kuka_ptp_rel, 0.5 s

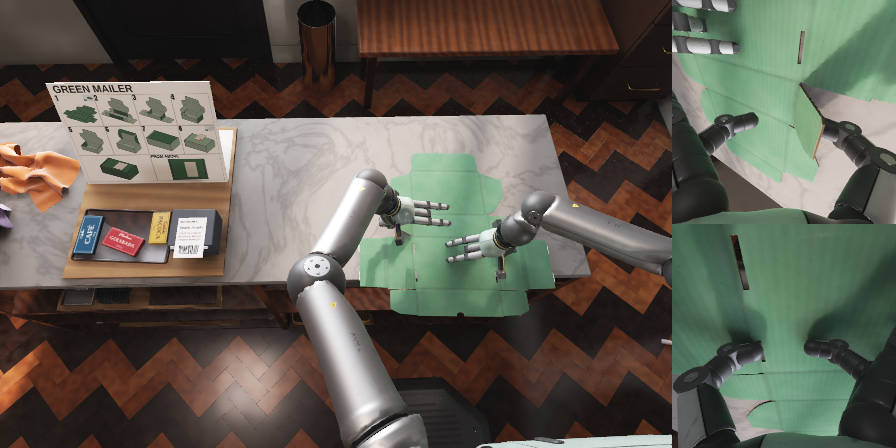R joints 67 20 -93 72 -70 -22 51, 567 -109 852, 10 -2 -99, 4 100 -2, 38, tips 0 -29 128, 23 104 127, 0 26 129, -23 102 129. L joints 71 26 -94 57 -52 18 29, 646 99 903, 4 -52 -85, 7 85 -52, 54, tips 0 39 130, 23 -102 130, 0 -33 134, -23 -102 130. Torso joints 866. Base. Camera 200 338 1940, 40 -2 -92, -4 -100 1

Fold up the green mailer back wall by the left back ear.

R: GRIP(42.6)
R: SET_middle({middle_x 0.0, middle_y 1.7, middle_z 1.3})
L: PTP_REL {A1 2.82, A2 -3.61, A3 -1.74, A4 5.17, A5 -0.60, A6 -8.10, A7 7.79}
L: GRIP(57.0)
L: SET_thumb({thumb_x 0.0, thumb_y -3.2, thumb_z 0.8})
